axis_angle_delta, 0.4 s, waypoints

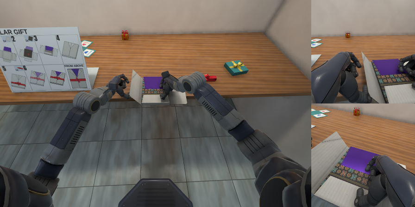R 575 -25 15, -4 50 -86, 100 3 -3, 31, tips 16 15 107, 16 79 108, 6 44 74, -10 40 66, -21 39 59. L 561 124 60, 32 -60 -73, -95 -20 -24, 31, tips 15 -15 108, 16 -79 108, 6 -44 74, -10 -41 66, -21 -39 60. Base. Head 0 54. Camera 104 0 559, 59 0 -81, 0 -100 0

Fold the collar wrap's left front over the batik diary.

right position: -0.1 0.1 -0.5; rotation: -0.17 0.97 0.20 0.7; gripper: 3.5; thumb: -0.1 -0.1 0.1; index: -0.2 0.7 0.3; middle: 0.0 0.0 0.0; ring: 0.0 0.0 0.0; little: 0.0 0.0 0.0
left position: 2.5 -4.6 1.0; rotation: 0.18 0.79 -0.59 10.3; gripper: 3.1; thumb: 0.1 -0.1 0.0; index: 0.0 -0.1 0.0; middle: 0.0 0.0 -0.1; ring: 0.0 0.0 0.0; little: 0.0 0.0 0.0
base: 0.0 0.0 0.0
